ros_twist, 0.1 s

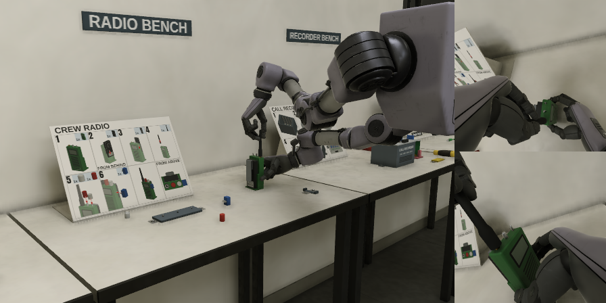R 678 104 844, -14 85 -50, 99 17 1, 54, tips 15 13 124, 24 82 126, 5 82 125, -12 43 55, -28 40 51. L 659 103 995, -22 -27 -94, -58 -73 35, 2, tips 16 -37 124, 21 -55 126, 5 -53 125, -11 -40 64, -27 -38 58. Base. Camera -640 875 1229, 88 -43 -19, -44 -90 -1

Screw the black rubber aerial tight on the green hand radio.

right_twist: {linear: {x: 0.000, y: 0.000, z: 0.000}, angular: {x: 0.00, y: 0.00, z: 0.00}}
right_gripper: {position: 0.039}
right_thumb: {thumb_x: 0.000, thumb_y: 0.000, thumb_z: 0.000}
right_index: {index_x: 0.000, index_y: 0.000, index_z: 0.000}
right_middle: {middle_x: 0.000, middle_y: 0.000, middle_z: -0.009}
right_ring: {ring_x: 0.000, ring_y: 0.000, ring_z: 0.000}
right_little: {little_x: 0.000, little_y: 0.000, little_z: 0.000}
left_twist: {linear: {x: 0.000, y: 0.000, z: 0.000}, angular: {x: -0.01, y: -0.02, z: -2.08}}
left_gripper: {position: 0.000}
left_thumb: {thumb_x: 0.000, thumb_y: 0.000, thumb_z: 0.000}
left_index: {index_x: 0.000, index_y: 0.010, index_z: -0.004}
left_middle: {middle_x: 0.000, middle_y: 0.000, middle_z: 0.000}
left_ring: {ring_x: 0.000, ring_y: 0.000, ring_z: -0.015}
left_little: {little_x: 0.000, little_y: 0.000, little_z: -0.015}
cmd_vel: {linear: {x: 0.000, y: 0.000}, angular: {z: 0.00}}
